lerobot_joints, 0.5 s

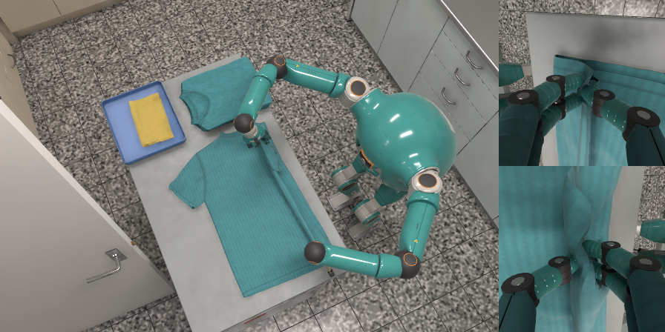R joints 120 74 -76 88 -65 108 47, 500 -266 72, -31 1 -95, -95 5 31, 0, tips 0 -7 144, 12 8 146, -12 8 146. L joints 121 70 -78 83 113 -108 -140, 519 260 63, -31 1 -95, 95 -5 -31, 0, tips 0 8 146, 12 -7 148, -12 -7 148. Torso joints 341. Base. Camera 936 476 1794, -18 -36 -92, -88 47 -1
{"right_j1.pos": 120.2, "right_j2.pos": 73.9, "right_j3.pos": -75.8, "right_j4.pos": 87.8, "right_j5.pos": -65.2, "right_j6.pos": 108.1, "right_j7.pos": 47.4, "right_grip.pos": 0, "right_thumb_x.pos": 0.0, "right_thumb_y.pos": -6.8, "right_thumb_z.pos": 143.6, "right_index_x.pos": 11.5, "right_index_y.pos": 7.9, "right_index_z.pos": 145.7, "right_middle_x.pos": -11.5, "right_middle_y.pos": 8.0, "right_middle_z.pos": 145.7, "left_j1.pos": 120.8, "left_j2.pos": 70.0, "left_j3.pos": -77.6, "left_j4.pos": 82.9, "left_j5.pos": 112.7, "left_j6.pos": -108.3, "left_j7.pos": -140.2, "left_grip.pos": 0, "left_thumb_x.pos": 0.0, "left_thumb_y.pos": 8.0, "left_thumb_z.pos": 145.8, "left_index_x.pos": 11.5, "left_index_y.pos": -6.8, "left_index_z.pos": 147.7, "left_middle_x.pos": -11.5, "left_middle_y.pos": -6.6, "left_middle_z.pos": 147.8, "t1.pos": 341.2, "forward.pos": 0.0, "left.pos": 0.0, "turn_left.pos": 0.0}

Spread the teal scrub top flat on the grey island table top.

{"right_j1.pos": 120.9, "right_j2.pos": 69.4, "right_j3.pos": -81.4, "right_j4.pos": 78.9, "right_j5.pos": -64.2, "right_j6.pos": 107.7, "right_j7.pos": 41.7, "right_grip.pos": 0, "right_thumb_x.pos": 0.0, "right_thumb_y.pos": 7.6, "right_thumb_z.pos": 136.4, "right_index_x.pos": 11.5, "right_index_y.pos": -4.2, "right_index_z.pos": 140.3, "right_middle_x.pos": -11.5, "right_middle_y.pos": -4.9, "right_middle_z.pos": 139.7, "left_j1.pos": 119.2, "left_j2.pos": 64.5, "left_j3.pos": -78.9, "left_j4.pos": 73.8, "left_j5.pos": 111.8, "left_j6.pos": -110.2, "left_j7.pos": -144.4, "left_grip.pos": 0, "left_thumb_x.pos": 0.0, "left_thumb_y.pos": -12.7, "left_thumb_z.pos": 135.0, "left_index_x.pos": 11.5, "left_index_y.pos": 10.5, "left_index_z.pos": 138.9, "left_middle_x.pos": -11.5, "left_middle_y.pos": 10.8, "left_middle_z.pos": 138.9, "t1.pos": 340.3, "forward.pos": 0.0, "left.pos": 0.0, "turn_left.pos": 0.0}
